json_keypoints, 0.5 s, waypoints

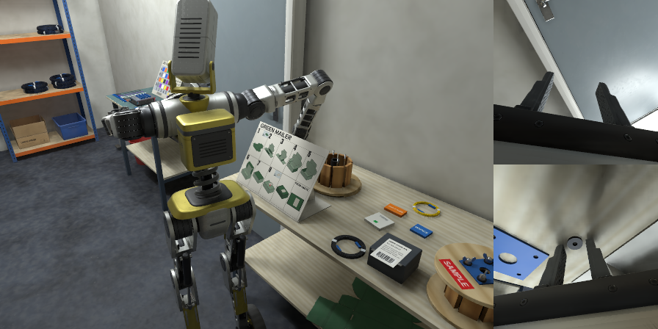R 199 -484 817, 11 22 -97, -89 46 0, 30. L 406 -205 1205, 50 -87 0, 71 41 57, 62. Base. Camera -1095 320 1620, 81 -37 -46, -42 -91 -2
{"right": {"points": [185.8, -509.9, 933.6, 221.4, -495.3, 817.2, 176.9, -472.3, 817.2]}, "left": {"points": [346.1, -100.7, 1204.3, 434.8, -188.2, 1228.2, 376.3, -221.7, 1180.9]}, "base": [0.0, 0.0, 0.000]}

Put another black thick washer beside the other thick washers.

{"right": {"points": [185.2, -509.8, 930.5, 208.0, -488.4, 814.2, 190.2, -479.2, 814.2]}, "left": {"points": [346.0, -100.7, 1204.3, 434.8, -188.1, 1228.2, 376.2, -221.7, 1181.0]}, "base": [-0.3, 0.0, 0.000]}
